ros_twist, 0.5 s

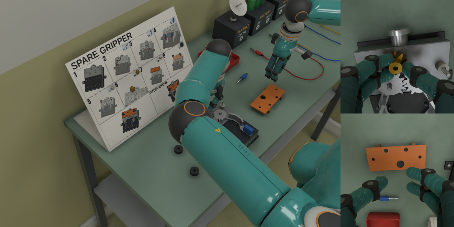R 431 -308 136, 0 0 -100, -8 100 0, 24, tips 0 -21 146, 12 20 147, -12 20 147. L 514 -66 73, 3 1 -100, -18 -98 -2, 9, tips 0 14 145, 12 -13 147, -12 -11 146. Base. Camera 79 566 915, 45 -48 -75, -71 -71 3

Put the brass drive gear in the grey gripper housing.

right_twist: {linear: {x: 0.000, y: 0.000, z: 0.000}, angular: {x: 0.00, y: 0.00, z: 0.00}}
right_gripper: {position: 0.024}
right_thumb: {thumb_x: 0.000, thumb_y: 0.000, thumb_z: 0.000}
right_index: {index_x: 0.000, index_y: 0.000, index_z: 0.000}
right_middle: {middle_x: 0.000, middle_y: 0.000, middle_z: 0.000}
left_twist: {linear: {x: 0.000, y: 0.001, z: 0.000}, angular: {x: 0.00, y: 0.00, z: 0.00}}
left_gripper: {position: 0.029}
left_thumb: {thumb_x: 0.000, thumb_y: 0.019, thumb_z: 0.000}
left_index: {index_x: 0.000, index_y: -0.018, index_z: 0.000}
left_middle: {middle_x: 0.000, middle_y: -0.023, middle_z: 0.000}
cmd_vel: {linear: {x: 0.000, y: 0.000}, angular: {z: 0.000}}
